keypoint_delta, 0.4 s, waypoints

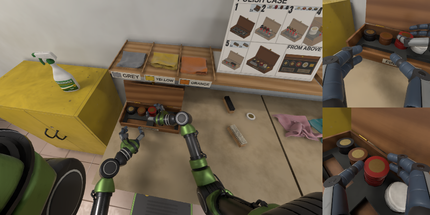R -56 653 466, -52 39 76, 78 -16 61, 48, tips 0 -33 146, 12 30 146, -12 33 147. L -158 641 324, -7 33 94, 100 -1 8, 56, tips 0 37 145, 12 -36 147, -12 -36 147. Base. Camera 1531, 0 80 60, 100 0 0

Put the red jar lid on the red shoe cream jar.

R499505501503499501496500496t500502500i500499500m500496499 L500500500496500499505500500t500499500i500500500m500500500
